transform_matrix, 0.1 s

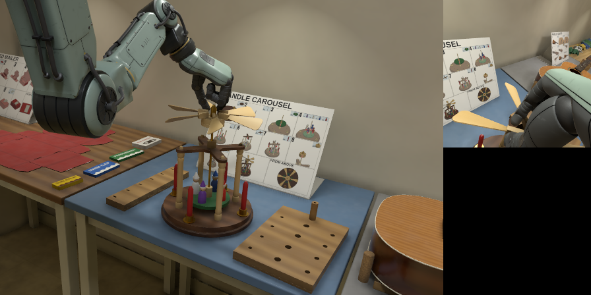R 642 54 302, 30 11 -95, 45 -89 4, 5, tips 20 38 148, 21 71 150, 8 53 78, -13 51 69. Base. Camera -186 -415 527, 83 44 -34, 49 -87 7
matrix: 0.838 0.454 0.303 0.642 0.442 -0.890 0.111 0.054 0.320 0.041 -0.947 0.302; gripper: 0.005; thumb: 0.020 0.038 0.148; index: 0.021 0.071 0.150; middle: 0.008 0.053 0.078; ring: -0.013 0.051 0.069
base: 0.000 0.000 0.000

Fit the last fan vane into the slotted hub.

matrix: 0.838 0.453 0.304 0.642 0.441 -0.890 0.111 0.057 0.320 0.041 -0.946 0.317; gripper: 0.007; thumb: 0.019 0.038 0.148; index: 0.021 0.075 0.150; middle: 0.008 0.052 0.085; ring: -0.013 0.050 0.075
